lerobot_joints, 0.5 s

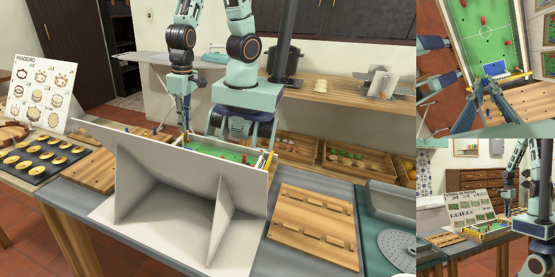R joints 38 15 24 134 -12 32 -94, 351 -93 936, 0 -1 -100, 100 -1 0, 13. Torso joints 379. Base. Camera 960 274 1296, -79 -36 -50, -42 91 1
{"j1.pos": 37.8, "j2.pos": 15.0, "j3.pos": 23.6, "j4.pos": 134.4, "j5.pos": -11.7, "j6.pos": 32.1, "j7.pos": -94.4, "grip.pos": 9, "t1.pos": 379.0, "forward.pos": 0.0, "left.pos": 0.0, "turn_left.pos": 0.0}

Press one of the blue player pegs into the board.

{"j1.pos": 24.8, "j2.pos": 12.1, "j3.pos": 28.0, "j4.pos": 138.7, "j5.pos": -10.7, "j6.pos": 31.0, "j7.pos": -77.6, "grip.pos": 0, "t1.pos": 379.0, "forward.pos": -0.1, "left.pos": 0.2, "turn_left.pos": 0.0}
